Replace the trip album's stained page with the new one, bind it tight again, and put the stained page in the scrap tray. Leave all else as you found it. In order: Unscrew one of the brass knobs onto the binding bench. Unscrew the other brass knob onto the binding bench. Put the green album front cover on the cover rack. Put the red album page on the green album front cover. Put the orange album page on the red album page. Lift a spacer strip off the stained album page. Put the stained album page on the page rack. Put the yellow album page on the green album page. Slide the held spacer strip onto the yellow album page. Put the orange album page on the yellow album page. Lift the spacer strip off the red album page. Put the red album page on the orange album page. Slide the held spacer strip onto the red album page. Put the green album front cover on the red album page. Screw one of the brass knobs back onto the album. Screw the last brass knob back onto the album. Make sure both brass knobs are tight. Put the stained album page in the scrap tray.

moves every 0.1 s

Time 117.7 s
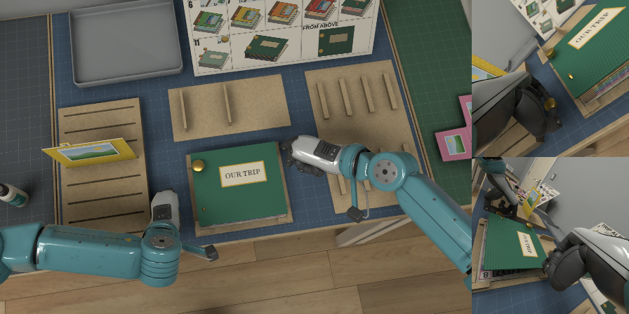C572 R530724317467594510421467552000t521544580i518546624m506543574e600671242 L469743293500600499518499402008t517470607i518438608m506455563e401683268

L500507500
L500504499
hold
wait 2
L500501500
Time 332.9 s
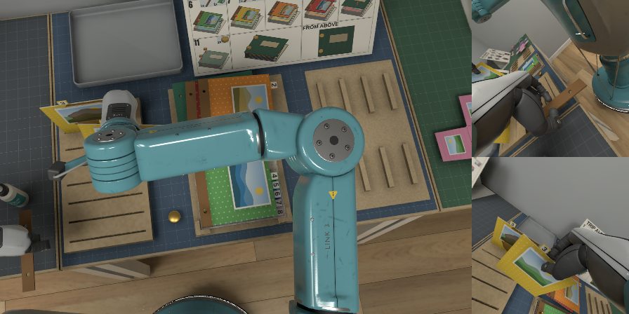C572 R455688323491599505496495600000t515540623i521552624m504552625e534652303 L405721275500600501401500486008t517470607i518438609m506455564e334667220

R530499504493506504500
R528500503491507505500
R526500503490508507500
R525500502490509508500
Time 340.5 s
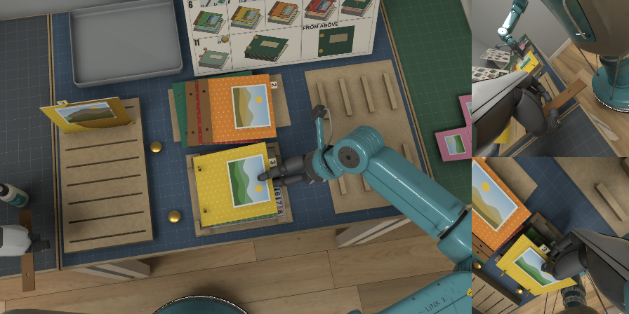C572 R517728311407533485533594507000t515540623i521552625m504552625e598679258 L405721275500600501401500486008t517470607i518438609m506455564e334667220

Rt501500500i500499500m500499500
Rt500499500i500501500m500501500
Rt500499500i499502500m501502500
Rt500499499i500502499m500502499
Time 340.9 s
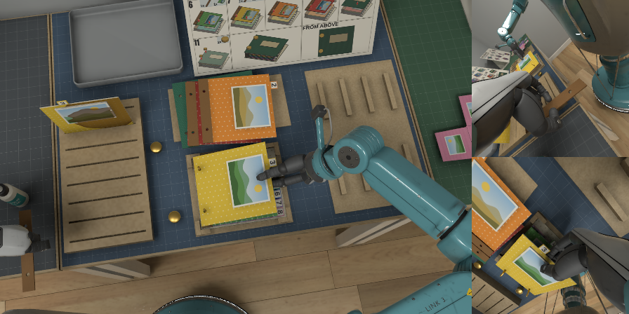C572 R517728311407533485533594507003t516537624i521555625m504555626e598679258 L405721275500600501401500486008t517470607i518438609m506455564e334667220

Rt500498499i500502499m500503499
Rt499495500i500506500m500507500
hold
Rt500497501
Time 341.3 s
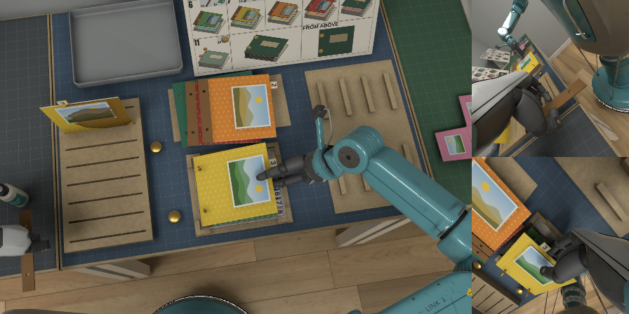C572 R517729311407533485533594507013t515533623i522561625m504561625e598679258 L405721275500600501401500486008t517470607i518438609m506455564e334667220

Rt500499501i500502501
hold
hold
hold
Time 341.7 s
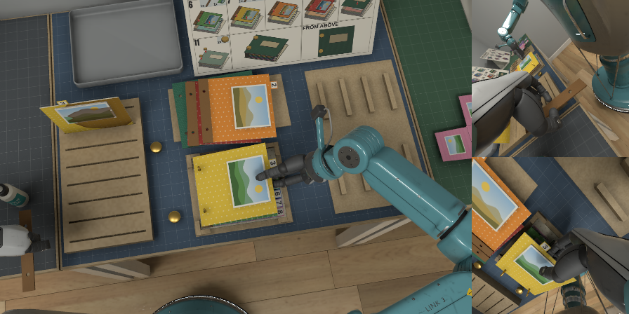C572 R517729311407533485533594507015t515532624i522562626m504562625e598679258 L405721275500600501401500486008t517470607i518438609m506455564e334667220

R501500500501500498500
R501500500501501495500
R501500500500501492500e498496505
R501500501500501490500
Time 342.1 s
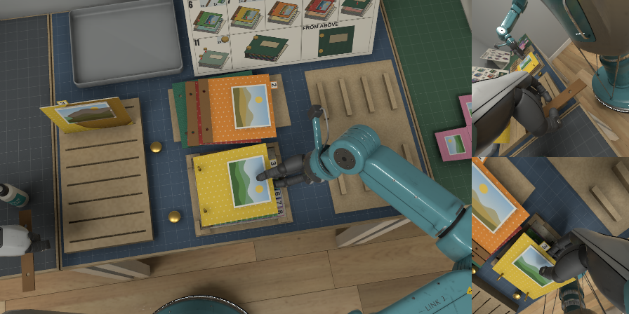C572 R518729311410541486541591507015t515532624i522562626m504562625e598678259 L405721275500600501401500486008t517470607i518438609m506455564e334667220

R502500501501501489500
R502501500501501488500
R502501500501501488500
R502501500501500489500
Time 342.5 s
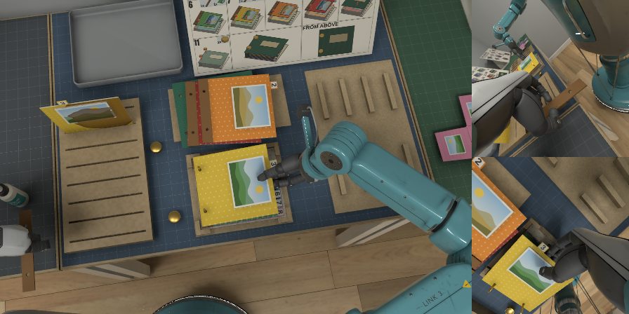C572 R519730311418556488556583508015t515532624i522562626m504562625e596678263 L405721275500600500401500486008t517470607i518438609m506455564e334667220

R503502501502500489500 L504500502
R503503501502500489500 L508500503
R504503501501500492500 L513500505
R506502500500500495500 L517500506
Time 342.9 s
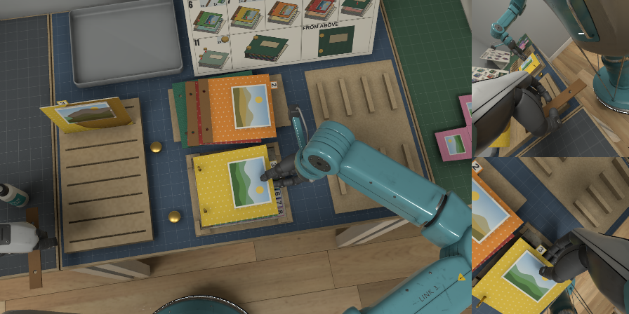C572 R521731311426567489566575510015t515532624i522562626m504562625e594678266 L409721277499600500401499486008t517470607i518438609m506455564e335666224

R507501501 L522500508
R508501502 L525500510
R508500502500500502500 L528500511500499500500
R508500502500500503500 L529500512
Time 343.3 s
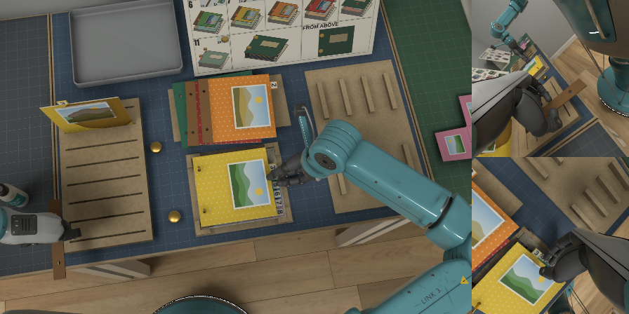C572 R524731312426566489566575510015t515532624i522562626m504562625e595678264 L420721281499600500401499485008t517470607i518438609m506455564e338665236

R508499502500500503500 L530499512
R507499503499500503500 L531499512
R506499503 L531499512
R504499502500500502500 L530500513
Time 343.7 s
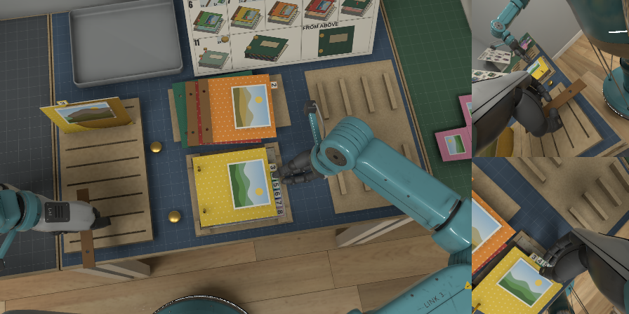C572 R527731313424564488563577509015t515532624i522562626m504562625e596677262 L433721286499600500401499485008t517470607i518438609m506455564e344663251

R504500505 L529500513500500500500e521494531
R505501510500500502500 L530501513
R506501515499501502500 L531501514
R507500518499501503500 L531500513
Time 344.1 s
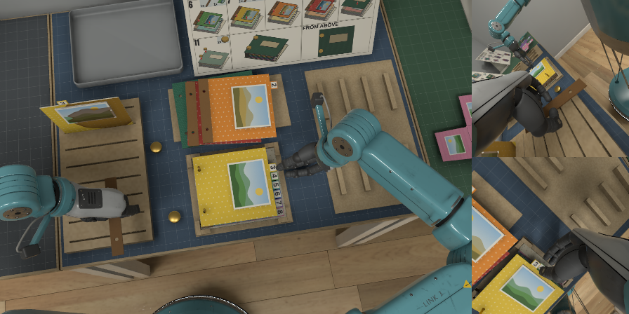C572 R529731318422561488561579508015t515532624i522562626m504562625e596677263 L446721292499600500401499485008t517470607i518438609m506455564e354661264

R507500522500501503500 L530501513
R505501524500501504500 L529502513e526497523
R501502526500501504500e491503514 L529503514
R499502527500501503500 L529502515
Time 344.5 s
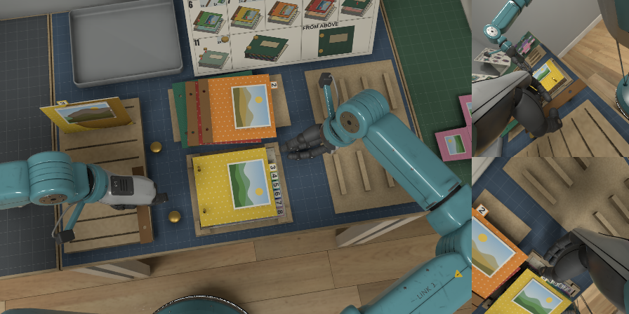C572 R530731328418556489556583507015t515532624i522562626m504562625e593679267 L459722297499600499401499485008t517470607i518438609m506455564e366660274

R497501526500501503500 L529503514500501499500
R497502525500502503500 L529505514
R497502527500502503500 L529505514
R497502527500502503500 L530505512501500500500
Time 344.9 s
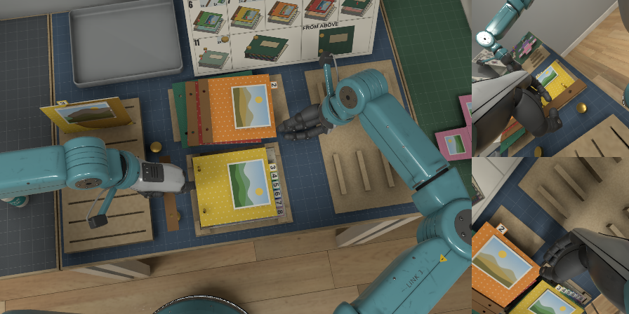C572 R529732340416553490552585505015t515532624i522562626m504562625e588681275 L471724303499600499401499486008t517470607i518438609m506455564e378662282

R496503526500502503500 L529507510
R496503525500501503500 L526508509e526503510
R494503523501501503500 L522508506
R492502520501501503500 L517509504
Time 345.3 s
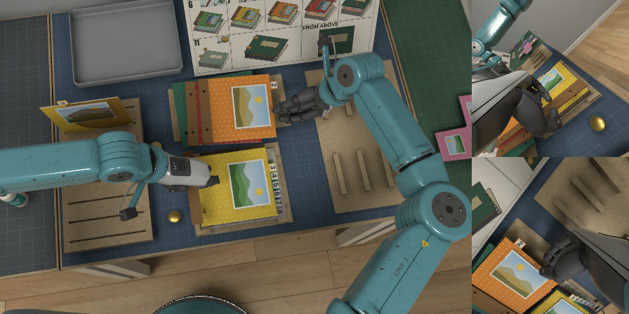C572 R527733350413548491548587505015t515532624i522562626m504562625e581684282 L482727306499600499401499486008t517470607i518438609m506455564e389664286

R493501516501501502500 L512508503
R495501511 L508506502
L504504501
R499500501
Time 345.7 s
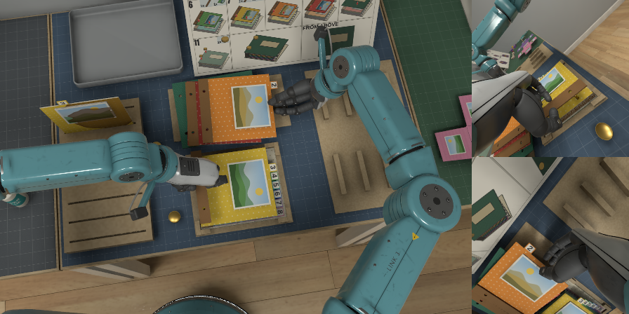C572 R525733354412547492547588505015t515532624i522562626m504562625e576685286 L485730307499600500401499486008t517470607i518438609m506455564e393666287

L500500500
hold
R501500500500500501500
hold
R500500500
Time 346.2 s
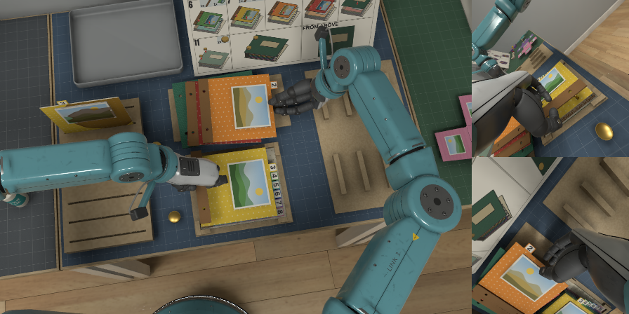C572 R525733354412547492546588505015t515532624i522562626m504562625e577685285 L485729307499600500401499486008t517470607i518438609m506455564e393666287

L500502500499501500500
L500505500497501500500
L500506501496500499500
L500506501497500499500
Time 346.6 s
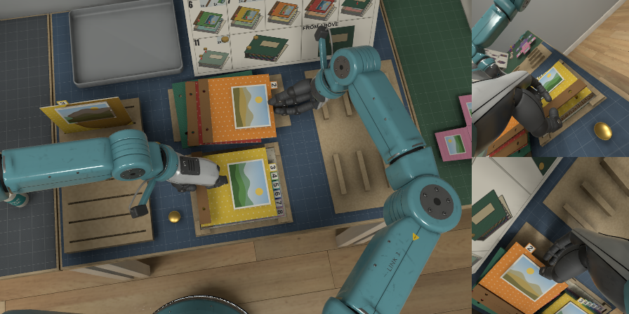C572 R525733354412547492546588505015t515532624i522562626m504562625e576685285 L485731307499600497401499487008t517470607i518438609m506455564e393668287

L500505500
L500504500499500500500
L500504500
L500506500
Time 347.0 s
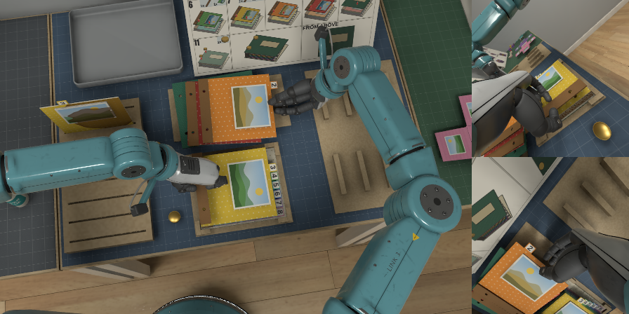C572 R525733354412547492546588505015t515532624i522562626m504562625e576685285 L485733307500600494401499487008t517470607i518438609m506455564e393670287

L500507500
L500507500
L499508499
L499508499
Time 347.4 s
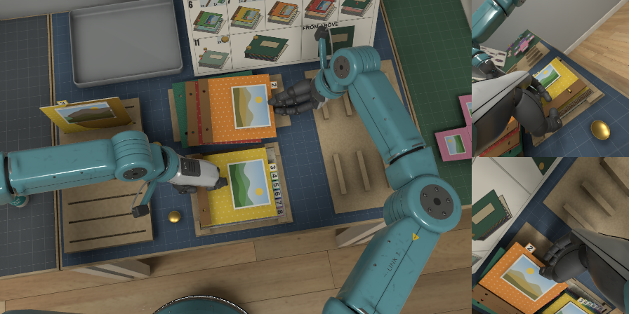C572 R525733354412547492546588505015t515532624i522562626m504562625e576685285 L485736307500600494401499487008t517470607i518438609m506455564e394672287

L500506500
hold
hold
hold
Lt499497497i501505498
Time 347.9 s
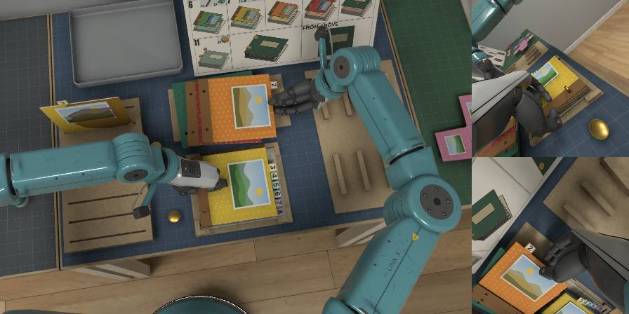C572 R525733354412547492546588505015t515532624i522562626m504562625e576685285 L485738307500600494401499487008t517470607i518438609m506455564e394673287

Lt499499499i500502499
Lt500501500i500500499
Li500499499
Lt500502500i500498500
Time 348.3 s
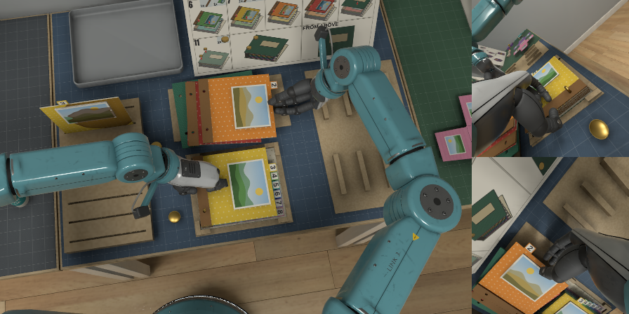C572 R525733354412547492546588505015t515532624i522562626m504562625e576685285 L485738307500600495401499487009t517471607i518438608m506455564e394673287

Lt500503500i499496500m500500501
Lt499508501i499491500m500501505
Lt499508500i499491500m500501507
Lt499505499i499493499m500501507
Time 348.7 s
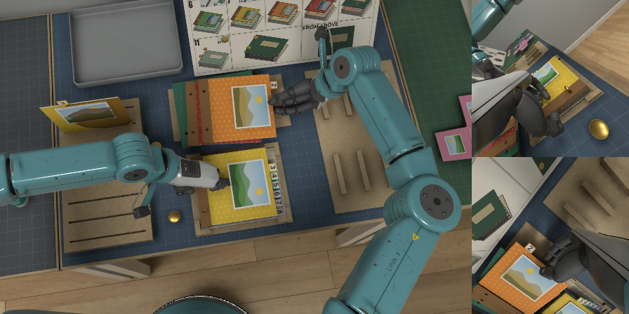C572 R525733354412547492546588505015t515532624i522562626m504562625e576685285 L485738307500600495401499487020t517478607i517430608m506456569e394673287

Lm500500505
hold
hold
L500499500
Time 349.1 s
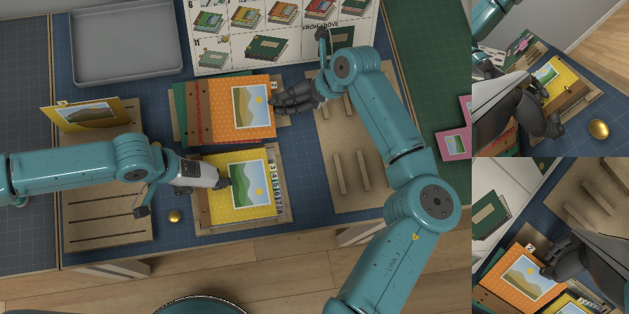C572 R525733354412547492546588505015t515532624i522562626m504562625e576685285 L485738307500600495401499487023t516480606i516426607m506456574e394673287

R498500500 L500495500
R496499500 L500490500e500492501
R493499500 L499485501
R491499499e499497502 L498482501
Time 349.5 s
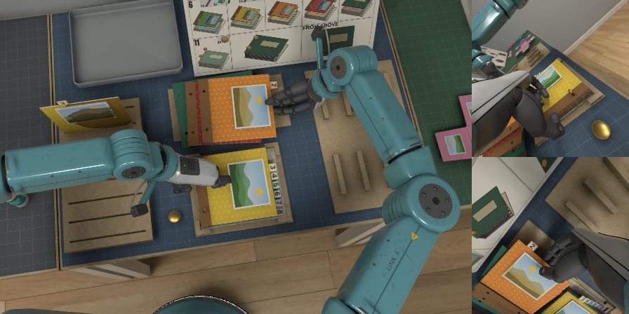C572 R523733354412547492546588505015t515532624i522562626m504562625e576685286 L484733307500600495401499487023t516480606i516426607m506456574e393670287

R490499499500500499500 L492479501
R491499499 L486479501501500500500
R492500499 L480484502
R494499499 L478489502501499500500
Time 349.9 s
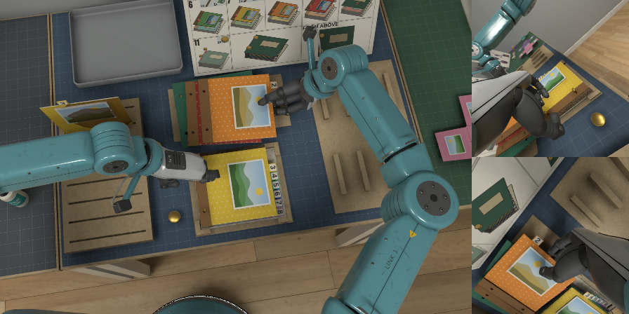C572 R519733353412548492547588505015t515532624i522562626m504562625e575684287 L478725308500600496401499487023t516480606i516426607m506456574e388666286

R497499500500501502500 L476492502e479493492
R500499500500501504500 L475494503501500501500
R502499500500500505500 L474496504501500501500
R502499501500500506500 L473496504501500500500
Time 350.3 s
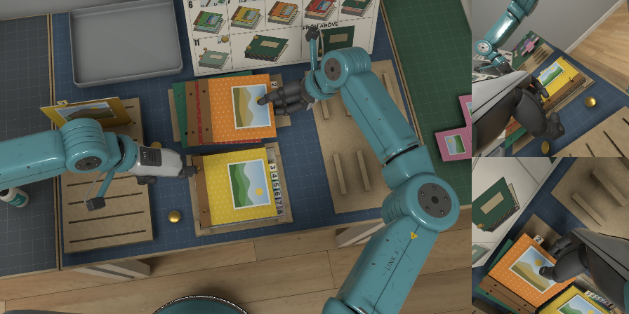C572 R519732353410542493542591505015t515532624i522562626m504562625e576685286 L467723309500600498401499486023t516480606i516426607m506456574e379664282

R501499501499500508500 L473497504501500500500
R501499500499500508500 L474498504
R500498500499500508500 L477499505
R500498500499500507500 L479499505e486498492
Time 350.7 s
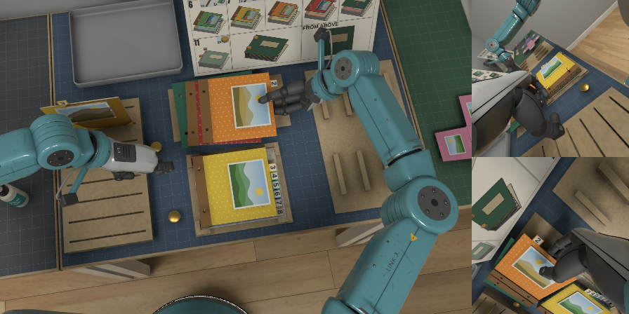C572 R519731354405531492531595503015t515532624i522562626m504562625e576687285 L456722311500600498401500486023t516480606i516426607m506456574e370666278

R500499500500500506500 L483499504501499501500
R501500499500500504500 L488499503
L494500501
R500500500500500501500
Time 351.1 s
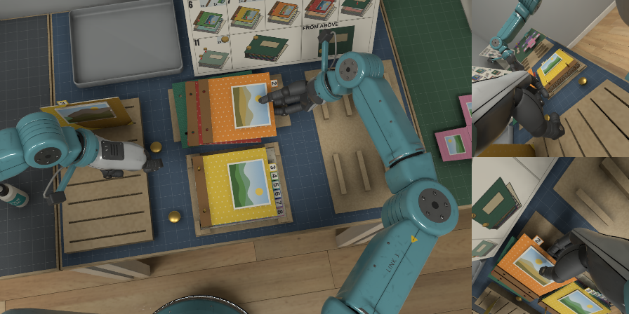C572 R519731353404527492527596503015t515532624i522562626m504562625e577688285 L452722312499600500401499485023t516480606i516426607m506456574e367665276

hold
hold
hold
Rt500505500i500494500m500495500
hold
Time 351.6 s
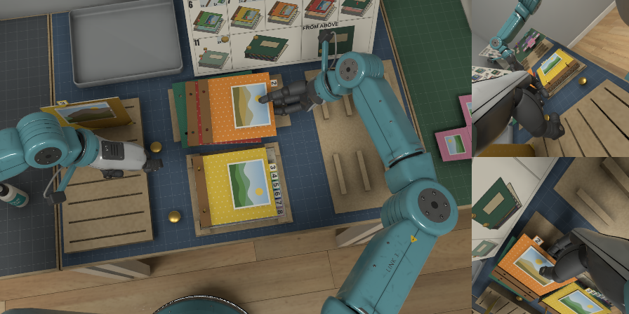C572 R519731353404526492526596503013t515533624i522561626m504561626e577688285 L452722312499600499401499485023t516480606i516426607m506456574e367665276

Rt500505500i500493500m500494500
Rt500505500i499493500m500494500
Rt500504500i499494500m500494500
Rt500501500i500496499m500499500
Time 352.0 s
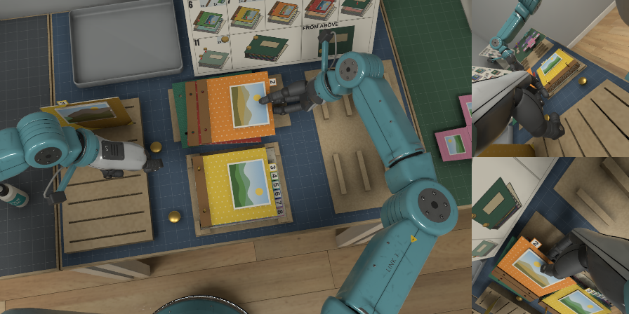C572 R519731353404526492526596503002t515537625i521554627m504554626e577688285 L452722312499600500401499485023t516480606i516426607m506456574e367665276

Rt502517493i499487494m500495496
Rt504533482i498478488m500490493
Rt506543473i497471482m501486491
Rt506541475i497471483
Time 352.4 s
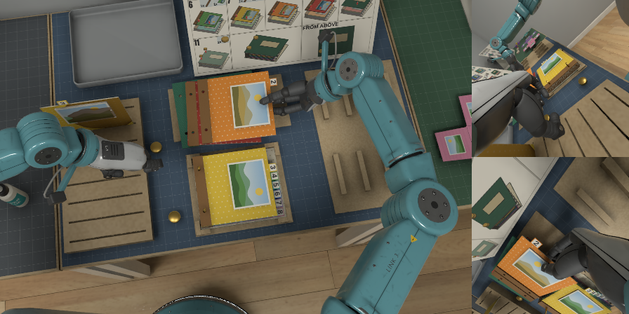C572 R519731353404526492526596503000t515540624i521552625m502553625e577688285 L452722312499600500401499485023t516480606i516426607m506456574e367665276

hold
Rm504487493
hold
hold
R501500500500500501500
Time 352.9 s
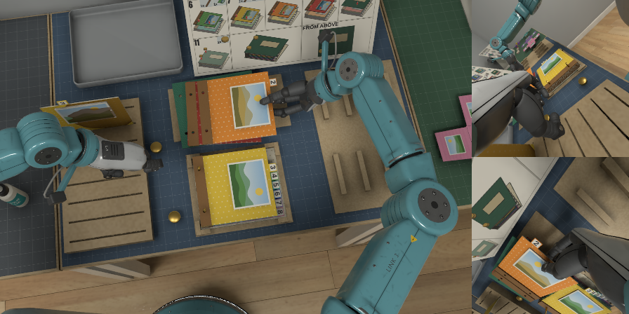C572 R519731353404526492526596503000t515540624i521552625m501553624e577688285 L452722312499600500401499485023t516480606i516426607m506456574e367665276

R501500501500500502500
R502499501499500503500
R501498500499500503500
R501498500500501504500
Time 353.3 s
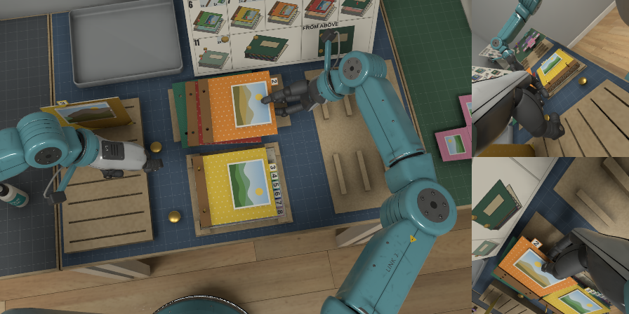C572 R520730354403523492523597503000t515540624i521552625m501553624e576689285 L452722312499600499401499485023t516480606i516426607m506456574e367665276

R502496499500501505500
R502492495500500505500
R502490489500500504500
R502491484500499503500
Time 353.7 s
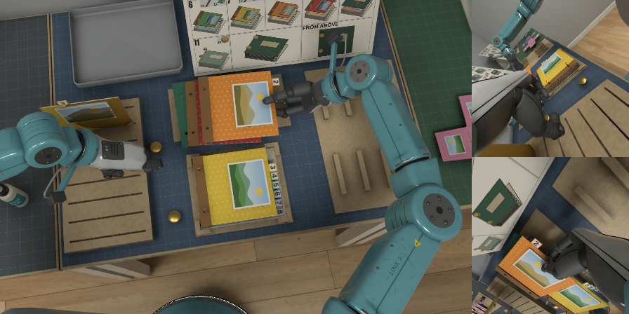C572 R520727352402517493516599503000t515540624i521552625m501553624e579689282 L452722312499600499401499485023t516480606i516426607m506456574e367665276

R503494481499499502500
R502496481
R502498480500499501500
R502498480t506540475i497470483m504486492e514493485
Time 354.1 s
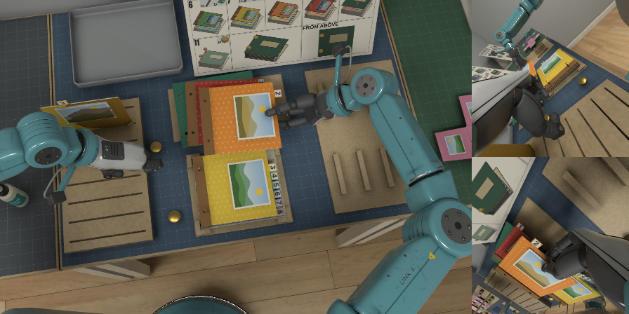C572 R521725343401515492515599502000t515540624i521552625m501553624e585688276 L452722312499600499401499485023t516480606i516426607m506456574e367665276

R502498481500499501500
R503498481
R503499481
R503498481500499500500
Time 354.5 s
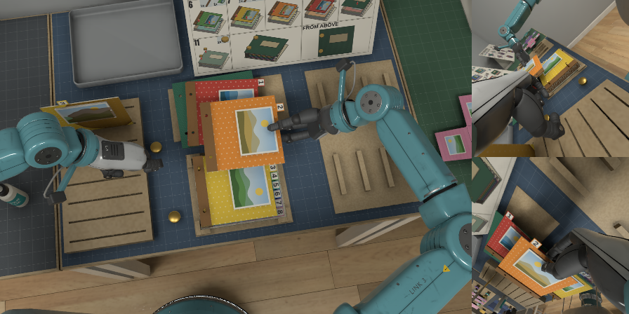C572 R522724335401514491514599502000t515540623i521552626m503553625e591686269 L452722312499600499401499485023t516480606i516426607m506456574e367664276

R502498480500498500500
R502499480
R502500481
R501500480
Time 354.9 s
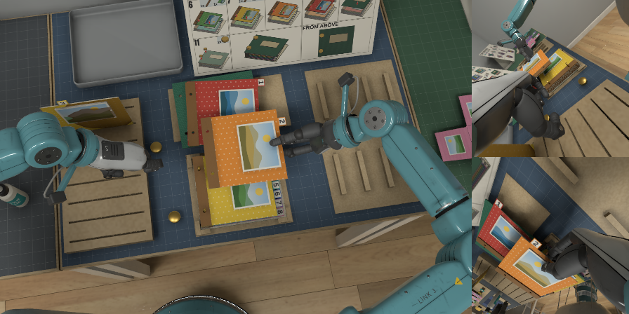C572 R523724327402514490514599503000t515540623i521552626m503553625e595683263 L452722312499600499401499485023t516480606i516426607m506456574e367664276

R500500480500499501500
R498501480
R496501481500499500500
R495501482
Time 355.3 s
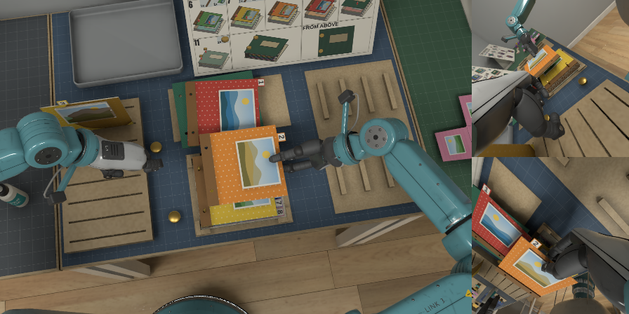C572 R522724318402514489513599503000t515540623i521552626m503553625e598680257 L452722312499600499401499485023t516480606i516426607m506456574e367664276

R494502484499499500500
R494502488
R494502491500499500500
R494503494
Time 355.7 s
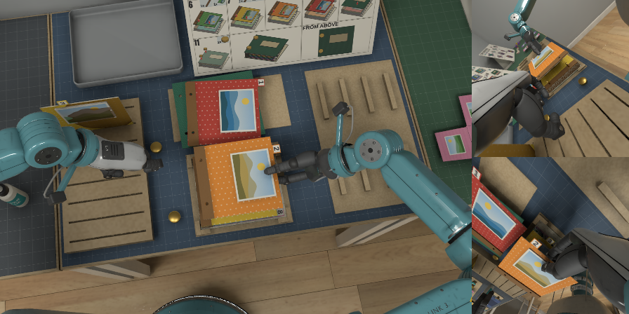C572 R519725313402514488514599503000t515540623i521552626m503553625e599679255 L452722312499600499401499485023t516480606i516426607m506456574e367664276

R496503496
R498501498
R499500499500500499500
hold
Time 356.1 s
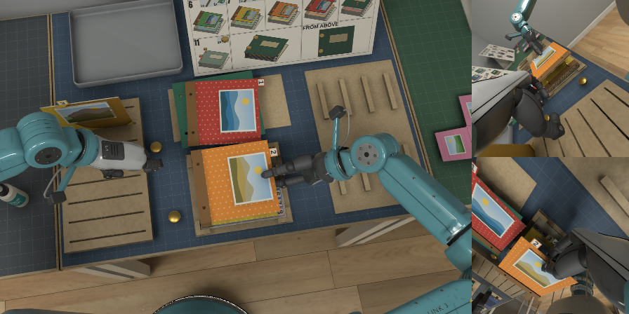C572 R518726311402514488514599503000t515540623i521552626m503553625e599679255 L452722312499600500401499485023t516480606i516426607m506456574e367664276

hold
hold
R500501500t505540475i497470481
R500502500500500498500
R500503500
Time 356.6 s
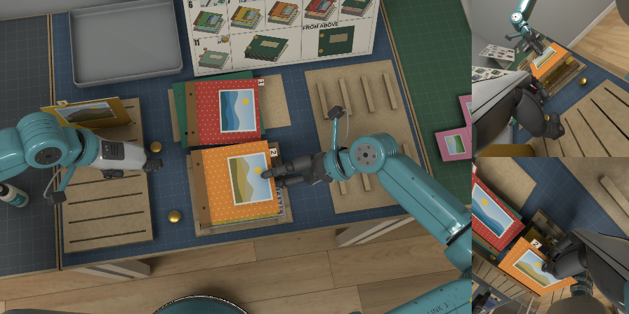C572 R518726311402516488516599503000t514540623i521552625m503553625e599679255 L452722312499600500401499485023t516480606i516426607m506456574e367664276

R500502500499500498500
R500502500499500497500
hold
R499501500
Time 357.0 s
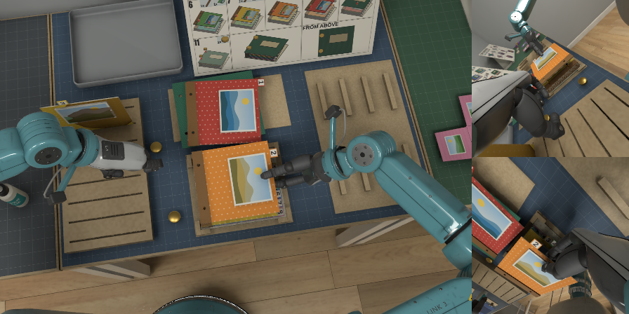C572 R518727311403519487519598502000t514540623i521552625m503553625e599679256 L452722312499600500401499485023t516480606i516426607m506456574e367664276

hold
hold
hold
R500501500498500499500
R500501500497500497500
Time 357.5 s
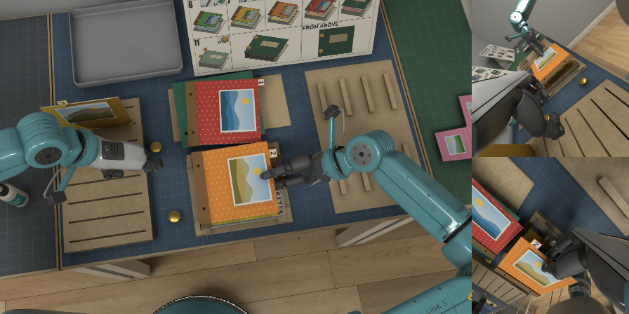C572 R518727311403520487520598500000t514540623i521552625m503553625e599680256 L452722312499600500401499485023t516480606i516426607m506456574e367664276

R500500500498500497500
R500500500500500498500
R500500500500500498500
R500500500500500497500
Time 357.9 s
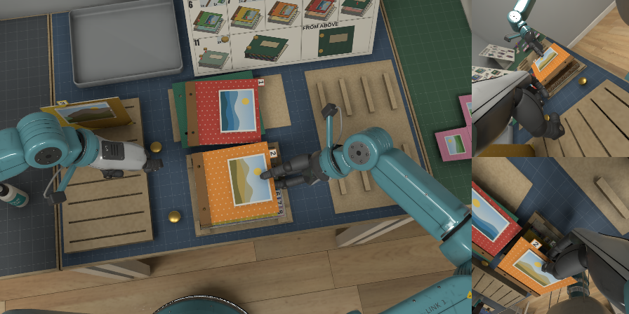C572 R518728311404524487524597500000t514540623i521552625m503553625e598680257 L452722312499600500401499485023t516480606i516426607m506456574e367664276

R499500500501500497500
R499500500501500497500
hold
R500500500500500498500
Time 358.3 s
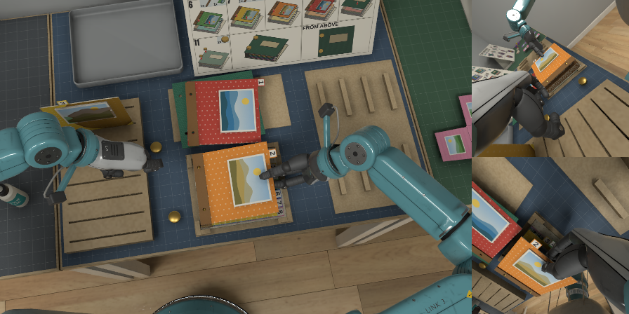C572 R518728311405527487527596500000t514540623i521552625m503553625e598680257 L452722312499600500401499485023t516480606i516426607m506456574e367664276

hold
hold
hold
R499500500500500498500
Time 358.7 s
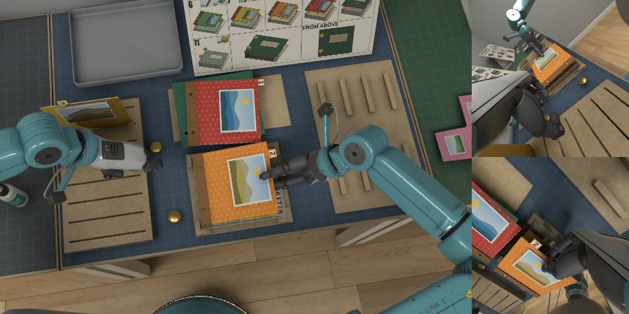C572 R518728311405529487529596500000t514540623i521552625m503553625e598680258 L452722312499600500401499485023t516480606i516426607m506456574e367664276

R499500500500500497500
R499500500500500497500
R499500500500500497500
R499499500500500497500
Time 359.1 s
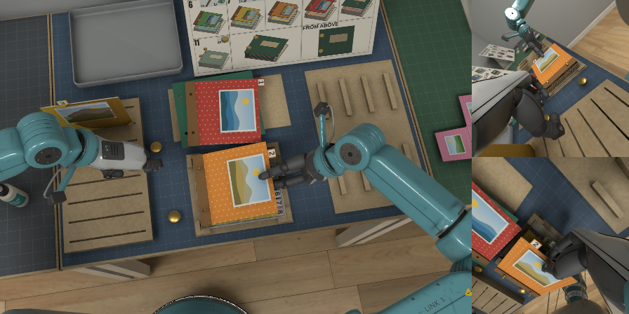C572 R517728311406533487533594501000t514540623i521552625m503553625e598680259 L452722312499600500401499485023t516480606i516426607m506456574e367664276

R499499500501500497500
hold
hold
hold
Rt502522490i498484492m502492496
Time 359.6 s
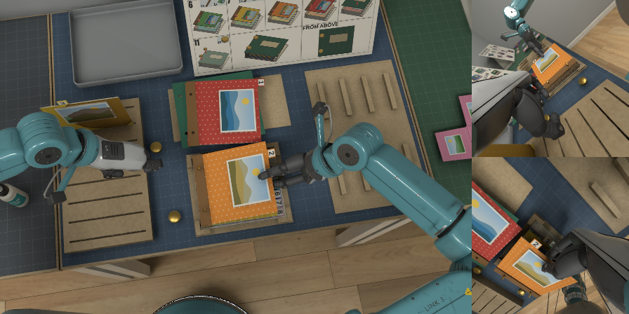C572 R517728311407535487535594501000t514540623i521552625m503553625e598680259 L452722312499600500401499485023t516480606i516426607m506456574e367664276

Rt501500500i500499500m500499500
Rt500499500i498501500m500501500
Rt499500500i496503500m499502500
Rt500500499i499502499m499502499
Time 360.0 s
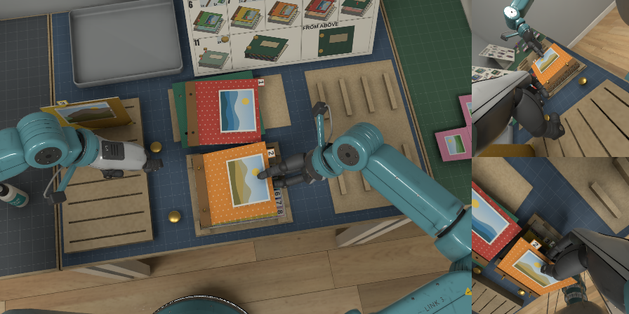C572 R517728311407535487535594501003t514537624i522554626m503555625e598680259 L452722312499600500401499485023t516480606i516426607m506456574e367664276

Rt500499499i500502499m500503499
Rt500494500i499508500m500506500
Rt501494501i499508500m501505501
Rt501496501i500505500
